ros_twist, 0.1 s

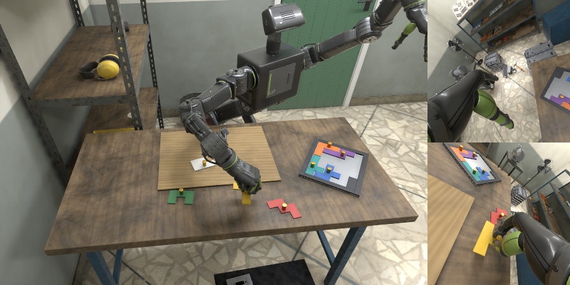R 491 -501 926, 0 0 -100, 65 76 0, 4, tips 16 37 123, 23 54 125, 6 59 125, -10 41 57, -22 41 51. L 533 149 1264, 0 -1 -100, -100 0 0, 96, tips 15 12 123, 21 -106 124, 4 -106 125, -13 -107 122, -28 -104 102. Base. Camera 989 -946 1687, -64 41 -64, 54 84 -1

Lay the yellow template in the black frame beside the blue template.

right_twist: {linear: {x: 0.015, y: 0.071, z: 0.044}, angular: {x: 0.01, y: 0.01, z: -0.35}}
right_gripper: {position: 0.000}
right_thumb: {thumb_x: 0.000, thumb_y: 0.000, thumb_z: 0.000}
right_index: {index_x: 0.000, index_y: 0.000, index_z: 0.000}
right_middle: {middle_x: 0.000, middle_y: 0.000, middle_z: 0.000}
right_ring: {ring_x: 0.004, ring_y: 0.016, ring_z: -0.009}
right_little: {little_x: 0.000, little_y: 0.000, little_z: 0.000}
left_twist: {linear: {x: 0.000, y: 0.000, z: 0.000}, angular: {x: 0.00, y: 0.00, z: 0.00}}
left_gripper: {position: 0.096}
left_thumb: {thumb_x: 0.000, thumb_y: 0.000, thumb_z: 0.000}
left_index: {index_x: 0.000, index_y: 0.000, index_z: 0.000}
left_middle: {middle_x: 0.000, middle_y: 0.000, middle_z: 0.000}
left_ring: {ring_x: 0.000, ring_y: 0.000, ring_z: 0.000}
left_little: {little_x: 0.000, little_y: 0.000, little_z: 0.000}
cmd_vel: {linear: {x: 0.000, y: 0.000}, angular: {z: 0.00}}
